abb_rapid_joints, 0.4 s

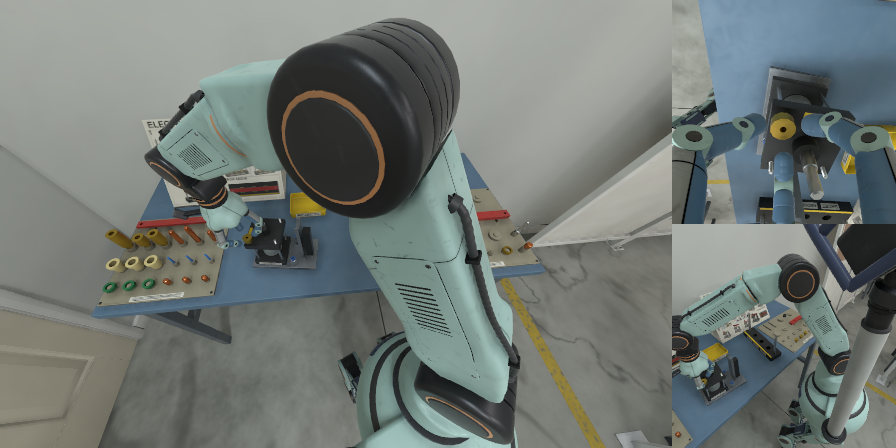R joints -35 22 94 -11 58 85, 428 270 1033, 5 -7 -100, 71 -70 8, 35, tips 0 -26 147, 22 13 147, -22 13 147. Torso joints 280. Base. Head -24 54. Camera 39 181 1520, 53 -24 -81, -41 -91 0
MoveAbsJ [-34.7,22.5,93.5,-10.8,58.3,84.9], vmax, fine, tool0;
g_MoveTo 35.4;
Set_thumb [0.0,-26.0,146.7];
Set_index [21.7,13.2,146.9];
Set_middle [-22.4,12.7,146.5];
Set_torso [280.0];
Set_base [0.0,0.0,0.0];
Set_head [-24.0,54.3];

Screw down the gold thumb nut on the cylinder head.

MoveAbsJ [-32.0,22.9,94.3,-4.7,56.4,70.0], vmax, fine, tool0;
g_MoveTo 35.5;
Set_thumb [0.0,-26.1,146.7];
Set_index [21.3,13.8,146.9];
Set_middle [-22.0,12.4,146.6];
